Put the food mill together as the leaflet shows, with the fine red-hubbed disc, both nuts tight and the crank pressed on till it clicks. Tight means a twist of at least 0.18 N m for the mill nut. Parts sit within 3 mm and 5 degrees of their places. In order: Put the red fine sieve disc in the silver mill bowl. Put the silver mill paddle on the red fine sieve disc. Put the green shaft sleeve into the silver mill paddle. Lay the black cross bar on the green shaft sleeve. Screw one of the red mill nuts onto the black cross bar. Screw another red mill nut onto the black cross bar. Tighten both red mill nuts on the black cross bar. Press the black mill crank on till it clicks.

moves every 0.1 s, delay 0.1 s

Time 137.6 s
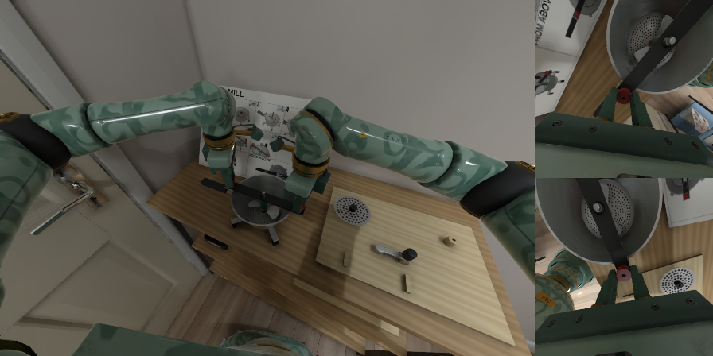C547 R519589317500600500560500580024e586549294 L472592338500600499491499400024e405539310

R501500498500557499500e498500501 L499499501502556500500
R501500499500557499500e499499501 L499499501502556500500
R501500499500556498500e499498501 L499499501502557500500
R501500499499556498500e499499500 L499499501502557499500
R500500499499557499500e499498500 L499499501502556499500
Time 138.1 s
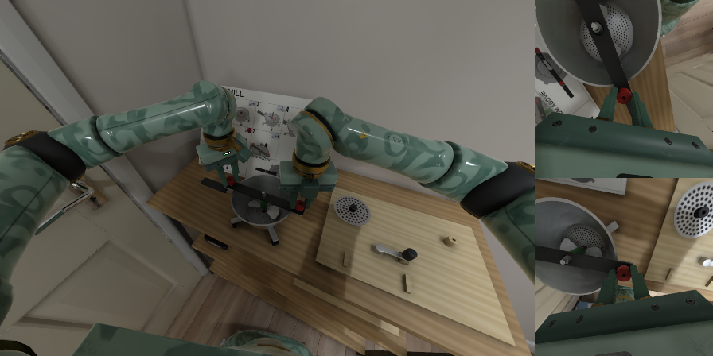C547 R519589316499600500600501491024e586549294 L472592338500600499410500456024e406547310

R500500499500557499500e500497501 L499499501502556499500
R501500499500556499500e500497501 L499498500502556499500
R501500499499556499500e499497501 L500498500502557499500
R501500499499557499500e499499500 L500498500502557499500
R501500498499557499500e499501500 L500498500501556500500
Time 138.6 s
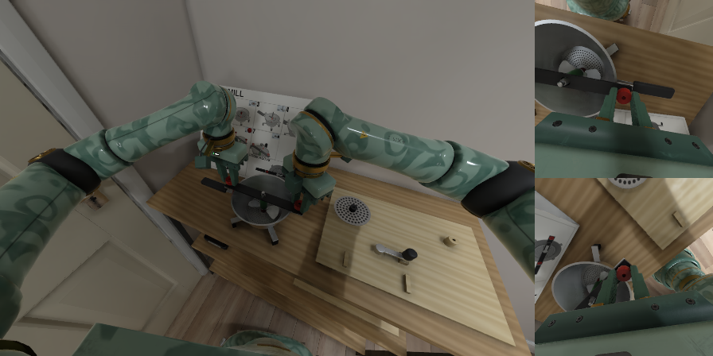C547 R519589316500600500544500410024e586548294 L472592338500600500416500553024e408555309

R500500498499557499500e498502500 L500498500501556500500e501504499
R500500498499553499500 L500499500501553500500
R500500499499534499500e499503500 L500498499501534500500
L500498499501513500500
R501500499500502500500
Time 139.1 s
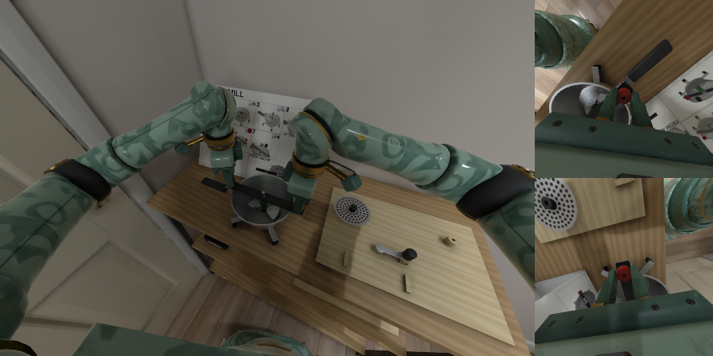C547 R519590316500600500457500410024e586550294 L472592339500600500489500599024e410560309

hold
hold
R500500499500500500510 L500499500500500500510
hold
hold
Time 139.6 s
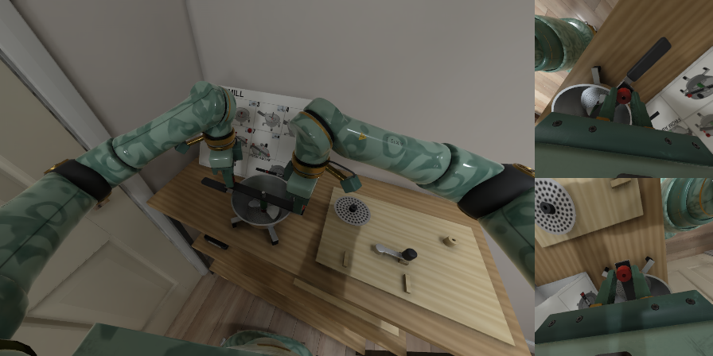C547 R519590316500600500455500411034e586550294 L472592339500600500491500600030e410560309

hold
R500499500500496500500 L500500499501496500500
R500499500500477500500 L500500499500477500500
R500500500500457500500 L500499499500457500500
R500500499500447500500 L500499499499447500500
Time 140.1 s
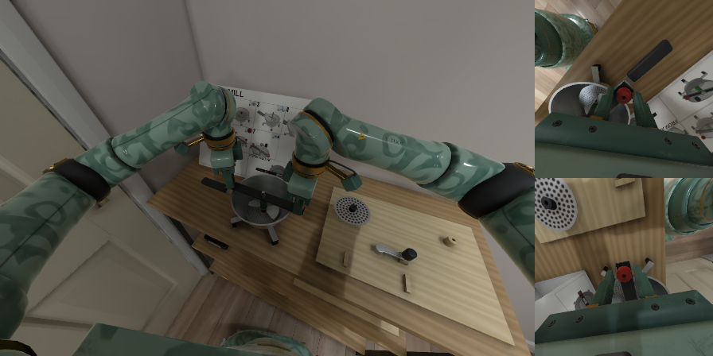C547 R519590316500600500467500406034e586549294 L472592339500600500478500598034e409559309

R500499499500445501500 L500499499499445499500
R500499500500444501500 L500499499499444499500
R501500500500444500500 L500499499499444500500
R501500500500445500500 L500500499499445500500e497487501
R500499500500445501500 L500500499500445500500
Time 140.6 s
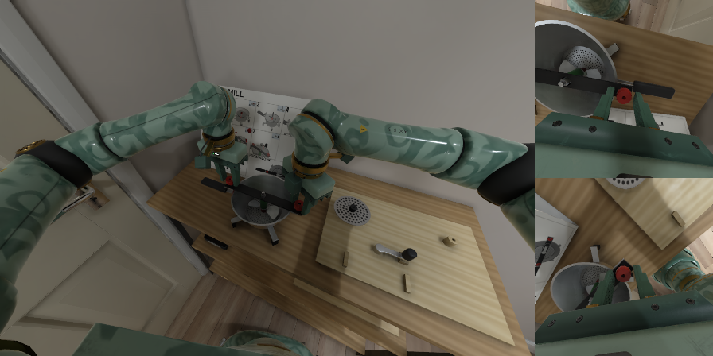C547 R519590316501600500561500420034e587540295 L472592339500600500406500535034e406549310

R500499500500445501500 L500499499499445500500
R500499499500445500500 L500499500499444500500
R500499499500444500500 L500499500499444500500
R500499500500444500500 L500499499499445500500
R500500500500445500500e499490500 L500499499499445500500
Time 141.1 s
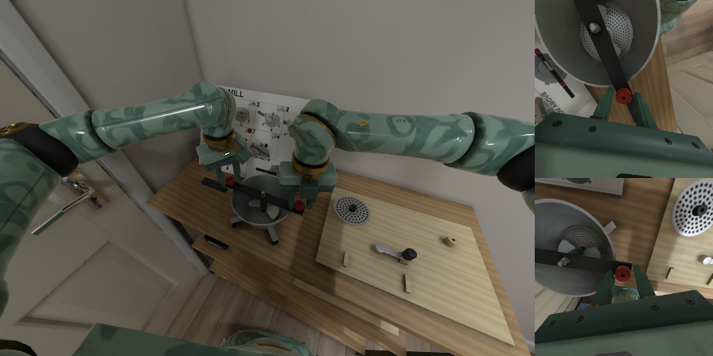C547 R519590316501600500600499508034e587532295 L472592339500600500420500440034e405542310

R500500499499445501500 L500499499499444500500
R500500499499444501500 L500499499499444500500
R500499500500444500500 L500499499499445500500
R500499500500445500500 L500500499499445500500
R500499500500445501500 L500500499499444500500e501490500
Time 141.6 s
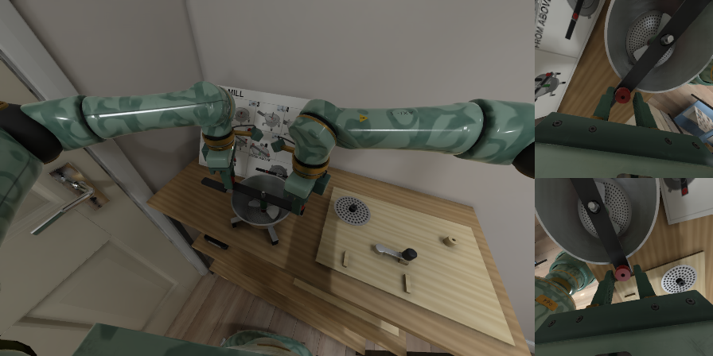C547 R519590316501600500546500589034e587526295 L472591338501600500508500400034e404534310

R500500500500444501500 L501500499499444500500
R501500500500444500500 L501499499499445500500
R500500499500445500500 L500499499499445500500
R500499499500445500500 L499499499499444500500
R500499499500444500500 L500499500499444500500
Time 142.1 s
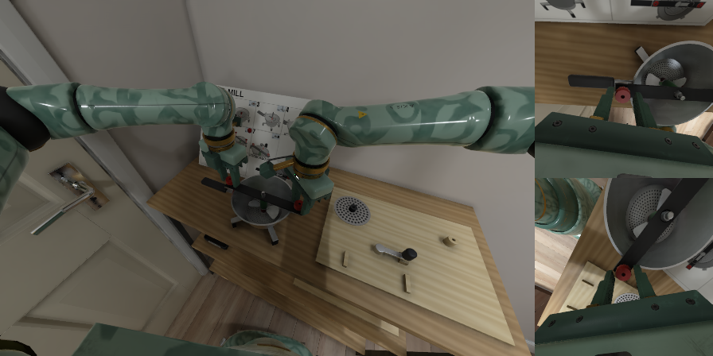C547 R519590316500600500450500587034e586521294 L472592338501600500588500453034e405527310

R500499500499444500500 L500499500499445500500
R500500500499445500500 L500500499499445500500
R500500499500449500500 L500500499499448500500
R500499499500467500500 L500499499499467500500
R500499499500487500500 L500499499500487500500
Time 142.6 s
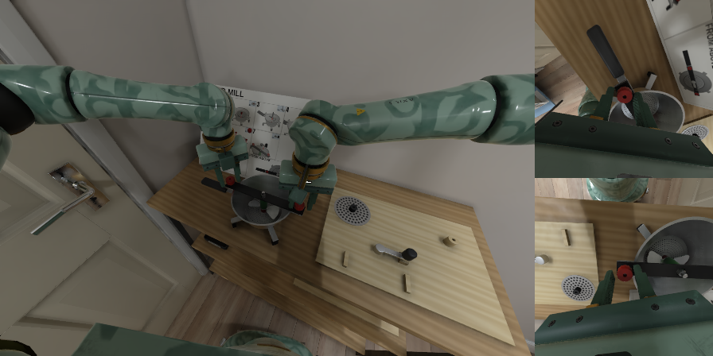C547 R519590316500600500400500506034e585517294 L472592338501600500588499548034e407520310

R500500500
R500500500500500500500
hold
R500499499500500500466 L501499500500501500466
hold
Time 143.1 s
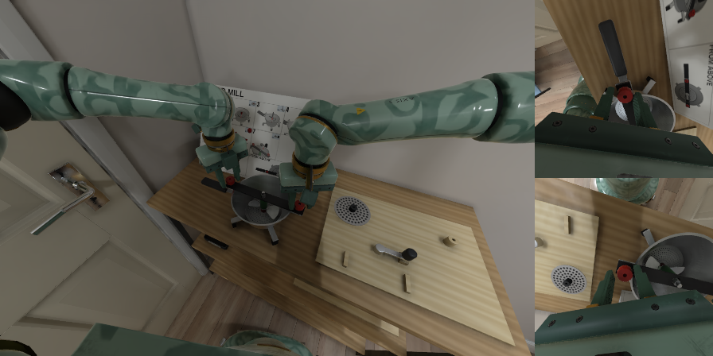C547 R519590316500600500400500494034e584517294 L472592338501600500581499558034e407519309

L500499499500500500500
hold
R500500500500512500500 L500499499500512500500
R500500500500534500500e503508501 L500499499501533500500
R500500500500550500500 L500499500501549500500
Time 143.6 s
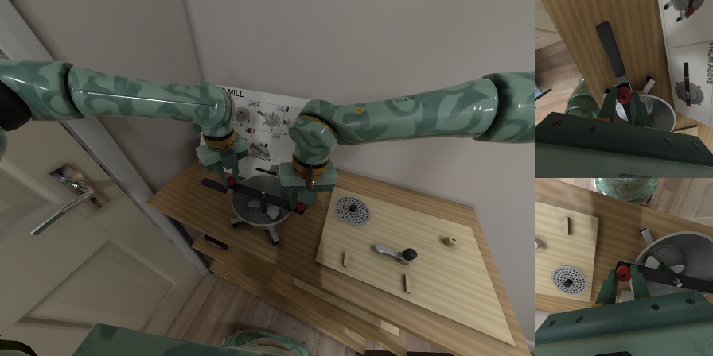C547 R519590316500600500400500500024e585517293 L472592338501600500585499553024e407519310

R500500499500555500500 L500499500501555500500
R500500499500556500500 L500499500501556499500
R500500499500555499500 L500499499501556499500
R500500499500555499500 L500499499501556499500
R500500499500556500500 L500499499501556499500
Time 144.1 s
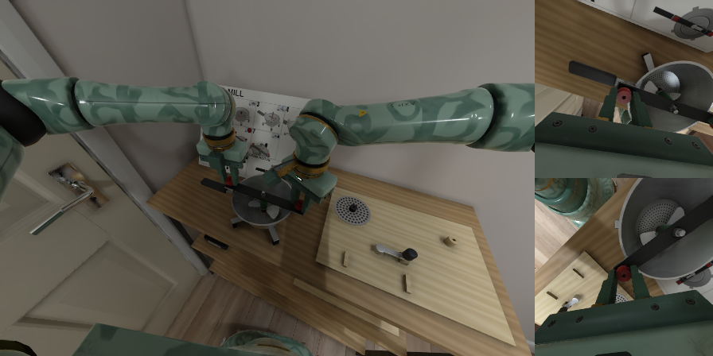C547 R519590316500600500442500582024e586521294 L472591338500600500592500461024e405526310

R500500499500556500500 L500499500501555499500
R500500499500556499500 L500499500501555499500
R500500499500556499500 L500499500501556499500
R500500499500555500500e501513501 L500499499501556499500
R500500499500555500500 L500499499501555499500
